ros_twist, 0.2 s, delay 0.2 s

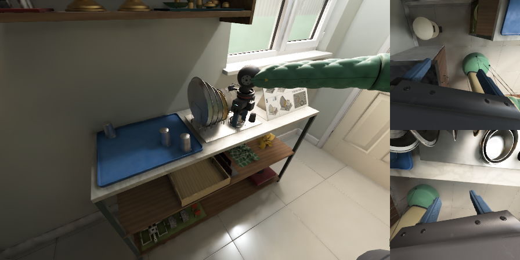R 690 -347 152, 0 1 -100, 54 -84 0, 68. L 444 529 310, 0 0 -100, 0 -100 0, 110. Base. Camera 143 -17 571, 77 -17 -62, -21 -98 0

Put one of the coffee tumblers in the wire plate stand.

right_twist: {linear: {x: -0.051, y: 0.159, z: 0.008}, angular: {x: -0.02, y: -0.01, z: 0.73}}
right_gripper: {position: 0.068}
left_twist: {linear: {x: 0.000, y: 0.002, z: -0.001}, angular: {x: 0.00, y: 0.00, z: 0.00}}
left_gripper: {position: 0.110}
cmd_vel: {linear: {x: 0.000, y: 0.000}, angular: {z: 0.00}}
